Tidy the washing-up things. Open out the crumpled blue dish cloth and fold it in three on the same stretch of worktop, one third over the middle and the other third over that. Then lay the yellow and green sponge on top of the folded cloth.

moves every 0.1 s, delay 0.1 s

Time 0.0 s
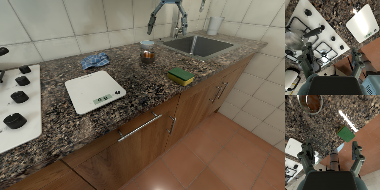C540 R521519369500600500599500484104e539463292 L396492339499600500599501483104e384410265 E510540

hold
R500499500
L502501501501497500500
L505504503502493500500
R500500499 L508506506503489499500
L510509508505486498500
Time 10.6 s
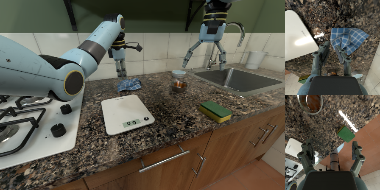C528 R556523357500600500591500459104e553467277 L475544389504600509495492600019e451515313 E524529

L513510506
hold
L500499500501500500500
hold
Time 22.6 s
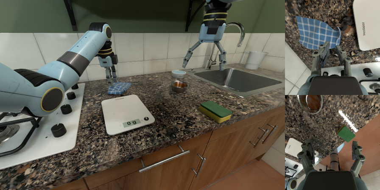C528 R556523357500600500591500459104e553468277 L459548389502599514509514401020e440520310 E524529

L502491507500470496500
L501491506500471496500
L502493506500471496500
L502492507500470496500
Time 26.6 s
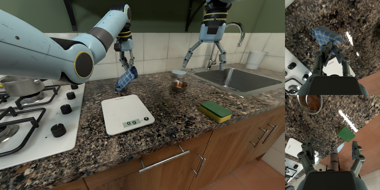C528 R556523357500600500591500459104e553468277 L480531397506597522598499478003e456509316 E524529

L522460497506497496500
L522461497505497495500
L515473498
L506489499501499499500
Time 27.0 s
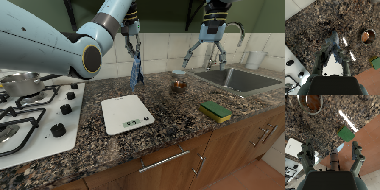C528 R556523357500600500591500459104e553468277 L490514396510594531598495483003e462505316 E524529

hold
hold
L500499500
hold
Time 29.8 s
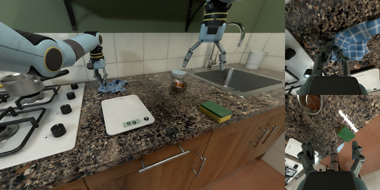C528 R556523357500600500591500459104e553468277 L438558404500600509600500492002e435505319 E524529

hold
L500499499
L500499499
L500500499500500500517
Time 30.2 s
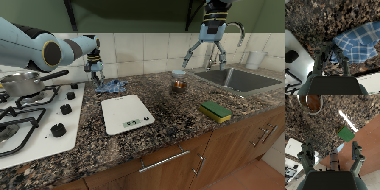C528 R556523357500600500591500459104e553468277 L435561404500600507600501492002e434503320 E524529

hold
L500499500
hold
hold
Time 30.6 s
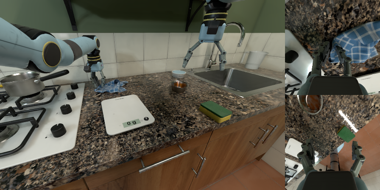C528 R556523357500600500591500459104e553468277 L435561404500600507600501492020e434503320 E524529

hold
L501496499
L503479499501500500500
L508463499502501500500
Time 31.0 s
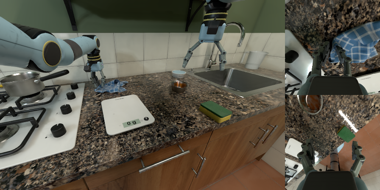C528 R556523357500600500591500459104e553468277 L435560404500600507600501492020e434503320 E524529

L522462495503503499500
L537469490503504499500
L544475486503504499500
L542478485502503499500
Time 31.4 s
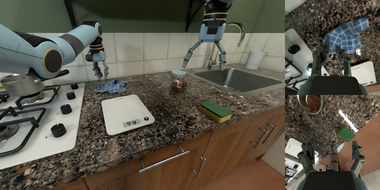C528 R556523357500600500591500459104e553468277 L444546402501599512599501489020e436507318 E524529

L526487489
L509495496
hold
hold
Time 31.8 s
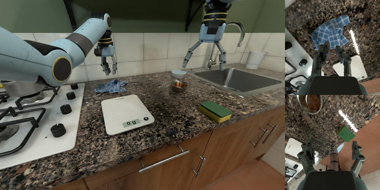C528 R556523357500600500591500459104e553468277 L455540398501599514599501486020e441511317 E524529

L499508498499514503487
L498516497498528505500
L497520496497533506500
L497519497497533506500
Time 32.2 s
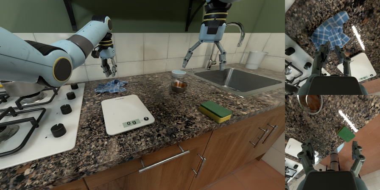C528 R556523357500600500591500459104e553468277 L455543398500599512594504466009e441511316 E524529

L497519497497533506500
L498519497497531506500
L498523497498521504500
L498527498499511502500
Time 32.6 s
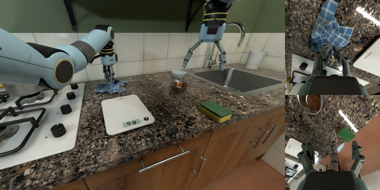C528 R556523357500600500591500459104e553468277 L454552397496600507566508425003e442512316 E524529

L499526499
L500520500
L500510499
L500503499
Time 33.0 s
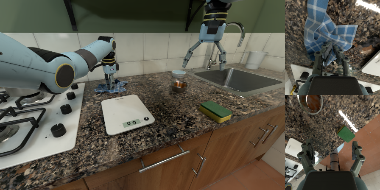C528 R556523357500600500591500459104e553468277 L453563396495600507558508419003e443514314 E524529

L500502500500500500500
hold
L500502498
L501502491
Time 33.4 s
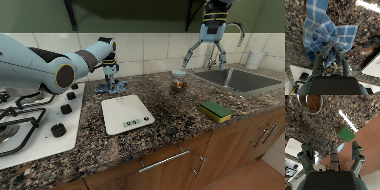C528 R556523357500600500591500459104e553468277 L454563397495600507558508419002e443515314 E524529

L503502483
L504502479
L504502480
L503502487
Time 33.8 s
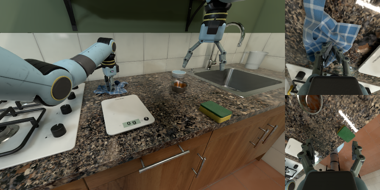C528 R556523357500600500591500459104e553468277 L455563391495600508558509419002e441521310 E524529

hold
hold
hold
L500502499499500499540
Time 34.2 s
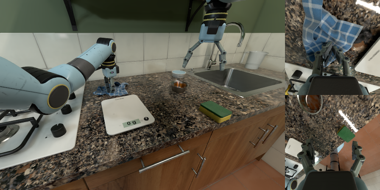C528 R556523357500600500591500459104e553468277 L455563388495600507558509419002e440523308 E524529

L497502502498500499540
L494502506498500498540
L493502509498500498540
L493502509498500499540
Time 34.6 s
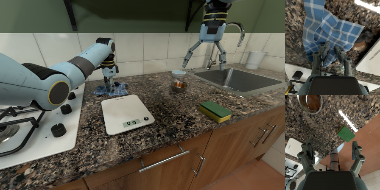C528 R556523357500600500591500459104e553468277 L454563390496600506558507419023e440521310 E524529

L493502509499500500540
L493502509500500500540
L493502509500499500534
L493503509
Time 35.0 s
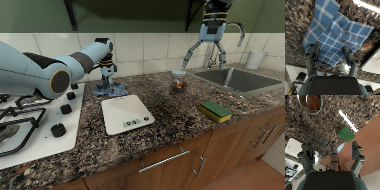C528 R556523357500600500591500459104e553468277 L451564394497600504558505419081e440516313 E524529

L493503510
L493504509
hold
L497503503
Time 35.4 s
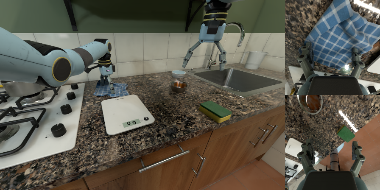C528 R556523357500600500591500459104e553468277 L448565398498600503559503419104e441509317 E524529

L497499503501500501500
L495495506
L492494511
L491493512
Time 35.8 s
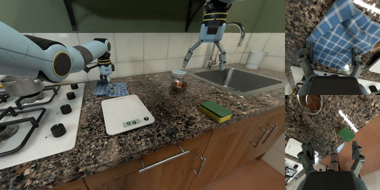C528 R556523357500600500591500459104e553468277 L447564399498600503558503419104e441507318 E524529

L494482508
L499470502501499500500
L506467497502492499500
L513471491503484498500
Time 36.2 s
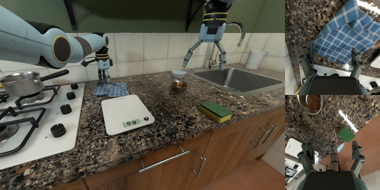C528 R556523357500600500591500459104e553468277 L445555402498600504560504420104e440503320 E524529

L520475487504477496500
L524478484504472495500
L526479483504470495500
L524481485504471495500
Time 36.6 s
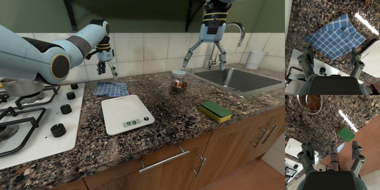C528 R556523357500600500591500459104e553468277 L452545398500600510582506442104e440510316 E524529

L515488490502482496500
hold
L501500499499499500500
hold
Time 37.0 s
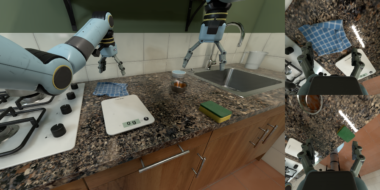C528 R556523357500600500591500459104e553468277 L459540394502599514594503467104e441515314 E524529

hold
L500504498499489498460
L499509498498479497460
L499511498498475497460
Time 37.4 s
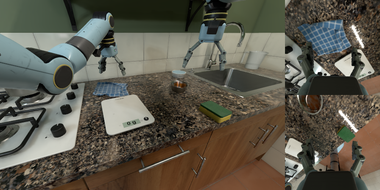C528 R556523357500600500591500459104e553468277 L459540394501599513596502473104e442515314 E524529

L500510498498474496460
L500509497497475496460
L500509498497475497460
L500509498498475497460
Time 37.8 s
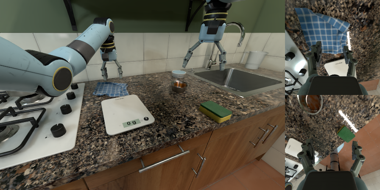C528 R556523357500600500591500459104e553468277 L459545393502599510599497512057e441515314 E524529

L500510498498475497464
L499509498498475497500
L500509498498475496500
L500510498498475496500
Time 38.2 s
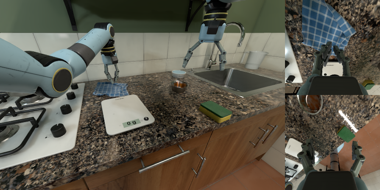C528 R556523357500600500591500459104e553468277 L459550392503600508587493548003e441516313 E524529

L500512498497476497500
L500518498498485498500
L500524499
L500524499
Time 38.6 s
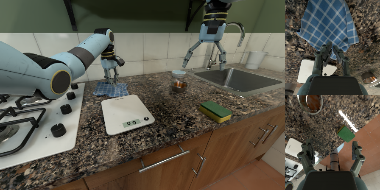C528 R556523357500600500591500459104e553468277 L459556392506600506567492574003e440517312 E524529

L500518499
L500510499
hold
hold
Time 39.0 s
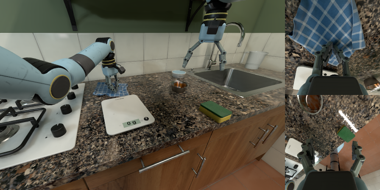C528 R556523357500600500591500459104e553468277 L459563392506600506567492574003e440519311 E524529

hold
L503503503499500501540
L506502507499500502540
L509502509499500501540
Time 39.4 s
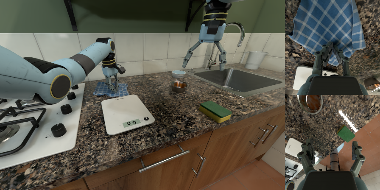C528 R556523357500600500591500459104e553468277 L459563393505600506567492574003e441518312 E524529

L509503509499500501540
L508504508499500500540
L507505507500501500540
L507505507500501500540
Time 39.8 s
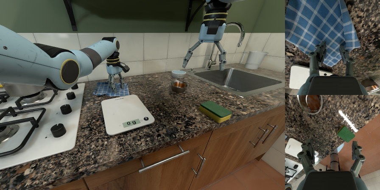C528 R556523357500600500591500459104e553468277 L463563397504600504567495574058e447510317 E524529

L508505508500500500537
L508506509
L507505507
L505504504
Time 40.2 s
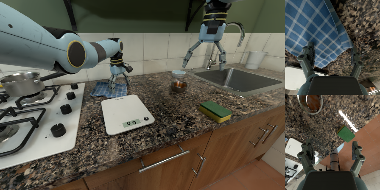C528 R556523357500600500591500459104e553468277 L466564400503600503567496574104e451502320 E524529

L503501502
L502488502
L499473501501502499500
L495465498503509500500
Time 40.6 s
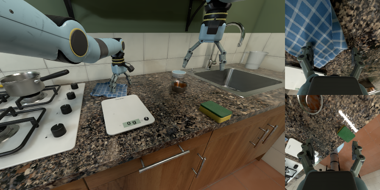C528 R556523357500600500591500459104e553468277 L467563401503600503567496574104e452499321 E524529

L492468494504517502500
L488473492504525503500
L485476491504530503500
L484476490505532504500
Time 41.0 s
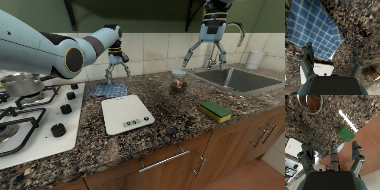C528 R556523357500600500591500459104e553468277 L464549399502600508583494556104e448507318 E524529

L485477490505530504500
L490486493503519502500
hold
hold
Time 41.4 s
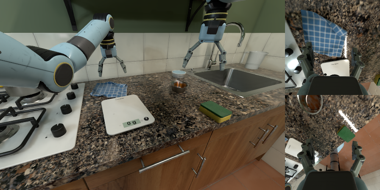C528 R556523357500600500591500459104e553468277 L459541396502599515598495519104e442514315 E524529

hold
L501502499499491499460
L501507498498482498460
L502509498498479498460
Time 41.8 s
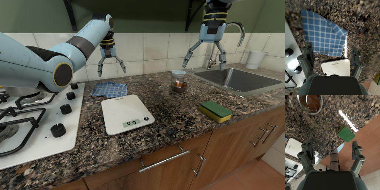C528 R556523357500600500591500459104e553468277 L459541396502599514597495523104e442513315 E524529

L502509498498478498500
L501509498499478497500
L501509497499479497500
L501509497498479497460
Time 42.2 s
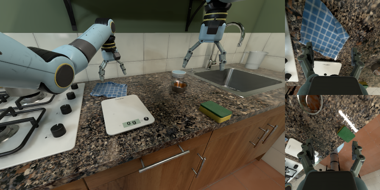C528 R556523357500600500591500459104e553468277 L459546395501599511581492557095e442515314 E524529

L502509498498479497460
L502509498498479498460
L502509498498479498460
L502509498499479497460
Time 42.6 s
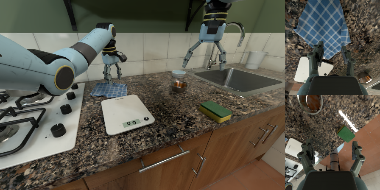C528 R556523357500600500591500459104e553468277 L460550394502600509562492578047e443515314 E524529

L501511498499481497500
L501518499499488498500
L501524499500495499500
L501524499500499500500
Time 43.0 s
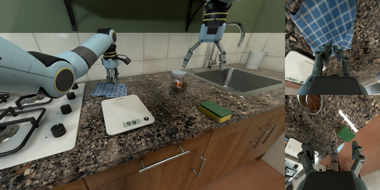C528 R556523357500600500591500459104e553468277 L461556394503600508539492592004e443516313 E524529

L500519499
L500509499
hold
hold
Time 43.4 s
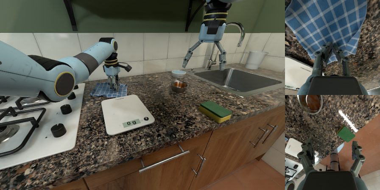C528 R556523357500600500591500459104e553468277 L461563394503600508538492592003e443518312 E524529

L501503505498500501540
L503503509496500502540
L505503510496500502540
L505504510498500501540
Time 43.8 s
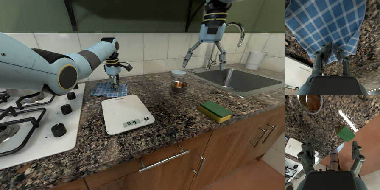C528 R556523357500600500591500459104e553468277 L461563396502600505538495593012e446513315 E524529

L504505510499500500540
L504504509501501500540
L504504510503501499540
L504503511504500498536
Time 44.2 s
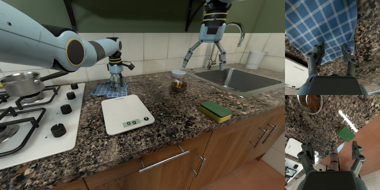C528 R556523357500600500591500459104e553468277 L463563400501600503538497592065e450502320 E524529

L504503511505500498500
L504502510506500498500
L503502507
L501501504
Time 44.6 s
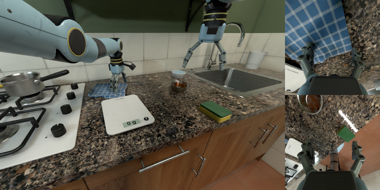C528 R556523357500600500591500459104e553468277 L465564404504600509538491592104e451498321 E524529

L501490503
L500476501501501500500
L498470498501506500500
L496474494501512501500
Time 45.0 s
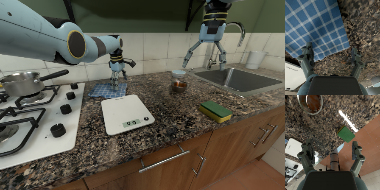C528 R556523357500600500591500459104e553468277 L466559405504599510538490592104e451499320 E524529

L494480490502520503500
L493485488502526504500
L493487487501529504500
L493486486501529504500
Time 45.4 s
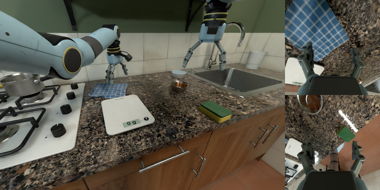C528 R556523357500600500591500459104e553468277 L463550402503599512562489577104e447507318 E524529

L492487486501529505500
L492487487501529505500
L492487487501529504500
L493488487501528504500
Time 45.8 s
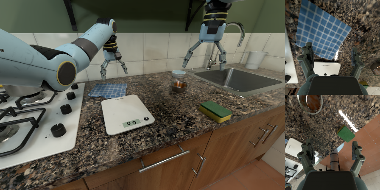C528 R556523357500600500591500459104e553468277 L460543395502599513592493538104e442515314 E524529

L495492492501517503500
L498496497500506501500
hold
L500500500
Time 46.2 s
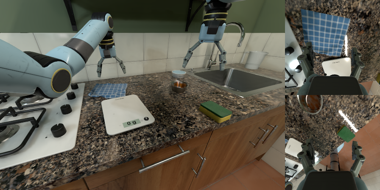C528 R556523357500600500591500459104e553468277 L459541393501599515598496518104e441516313 E524529

L499500500499500500460
L493503500499501500460
L486507500498502500460
L482509500498503500460
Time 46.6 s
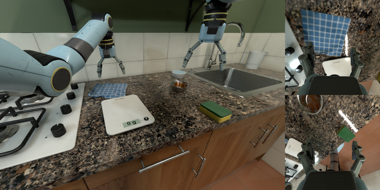C528 R556523357500600500591500459104e553468277 L457541393501599513598496518095e440516314 E524529

L481509500498503501460
L482509500498502501460
L483509500498502500463
L483509500498503500500
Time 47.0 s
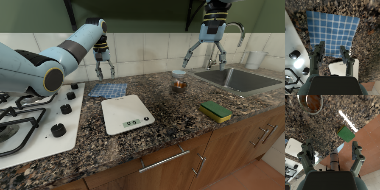C528 R556523357500600500591500459104e553468277 L450546393501600510599498514039e435515314 E524529

L482509500497503501500
L482509501497503501500
L483508501498503501500
L483509500498502501500
